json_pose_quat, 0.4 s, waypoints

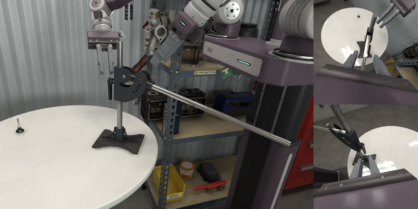R 560 -120 238, 2 67 -74, 100 -3 0, 21. L 434 72 321, 42 -40 -82, -69 -72 0, 52. Camera 665 686 467, -32 -86 -40, -94 32 7
{"right": {"position": [0.560, -0.120, 0.238], "rotation": [0.251, -0.670, -0.650, -0.257], "gripper": 0.021}, "left": {"position": [0.434, 0.072, 0.321], "rotation": [0.112, 0.885, -0.356, 0.280], "gripper": 0.052}}

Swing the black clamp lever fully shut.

{"right": {"position": [0.558, -0.119, 0.240]}, "left": {"position": [0.433, 0.072, 0.321]}}
